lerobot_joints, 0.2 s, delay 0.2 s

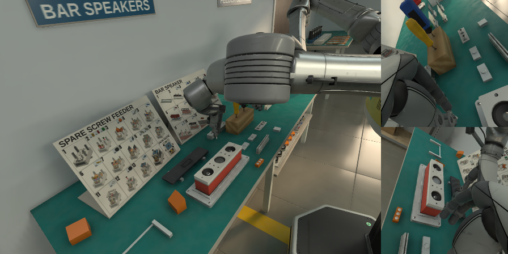R joints 113 61 -120 144 36 -32 81, 454 -38 209, 0 0 -100, 56 83 0, 71, tips 11 7 134, 26 94 135, 7 94 135, -11 44 72. L joints 91 57 -95 102 125 -40 -46, 621 111 132, 1 0 -100, 1 100 0, 0, tips 17 -39 134, 18 -60 136, 7 -47 75, -11 -44 66. Torso joints 646. Base. Camera 354 772 565, 44 -75 -49, -89 -45 -11
{"right_j1.pos": 113.0, "right_j2.pos": 60.8, "right_j3.pos": -120.4, "right_j4.pos": 144.3, "right_j5.pos": 36.0, "right_j6.pos": -32.0, "right_j7.pos": 80.7, "right_grip.pos": 68, "right_thumb_x.pos": 11.5, "right_thumb_y.pos": 7.4, "right_thumb_z.pos": 134.1, "right_index_x.pos": 26.0, "right_index_y.pos": 94.0, "right_index_z.pos": 135.1, "right_middle_x.pos": 7.2, "right_middle_y.pos": 94.2, "right_middle_z.pos": 135.0, "right_ring_x.pos": -10.6, "right_ring_y.pos": 43.6, "right_ring_z.pos": 71.5, "left_j1.pos": 91.2, "left_j2.pos": 56.6, "left_j3.pos": -95.2, "left_j4.pos": 102.1, "left_j5.pos": 125.5, "left_j6.pos": -39.9, "left_j7.pos": -46.5, "left_grip.pos": 0, "left_thumb_x.pos": 16.6, "left_thumb_y.pos": -39.1, "left_thumb_z.pos": 134.3, "left_index_x.pos": 17.6, "left_index_y.pos": -60.4, "left_index_z.pos": 135.8, "left_middle_x.pos": 6.9, "left_middle_y.pos": -47.3, "left_middle_z.pos": 74.6, "left_ring_x.pos": -10.8, "left_ring_y.pos": -44.4, "left_ring_z.pos": 66.2, "t1.pos": 646.2, "forward.pos": 0.0, "left.pos": 0.0, "turn_left.pos": 0.0}

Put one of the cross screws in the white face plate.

{"right_j1.pos": 113.2, "right_j2.pos": 60.7, "right_j3.pos": -120.4, "right_j4.pos": 144.3, "right_j5.pos": 36.2, "right_j6.pos": -32.0, "right_j7.pos": 80.6, "right_grip.pos": 68, "right_thumb_x.pos": 11.8, "right_thumb_y.pos": 7.2, "right_thumb_z.pos": 134.1, "right_index_x.pos": 26.0, "right_index_y.pos": 94.1, "right_index_z.pos": 135.1, "right_middle_x.pos": 7.2, "right_middle_y.pos": 94.0, "right_middle_z.pos": 135.0, "right_ring_x.pos": -10.6, "right_ring_y.pos": 43.6, "right_ring_z.pos": 70.8, "left_j1.pos": 90.7, "left_j2.pos": 64.7, "left_j3.pos": -95.5, "left_j4.pos": 108.5, "left_j5.pos": 126.4, "left_j6.pos": -41.1, "left_j7.pos": -48.8, "left_grip.pos": 0, "left_thumb_x.pos": 17.6, "left_thumb_y.pos": -43.7, "left_thumb_z.pos": 133.1, "left_index_x.pos": 18.3, "left_index_y.pos": -55.9, "left_index_z.pos": 134.5, "left_middle_x.pos": 6.9, "left_middle_y.pos": -47.2, "left_middle_z.pos": 74.4, "left_ring_x.pos": -10.8, "left_ring_y.pos": -44.5, "left_ring_z.pos": 66.2, "t1.pos": 645.9, "forward.pos": 0.0, "left.pos": 0.1, "turn_left.pos": 0.0}
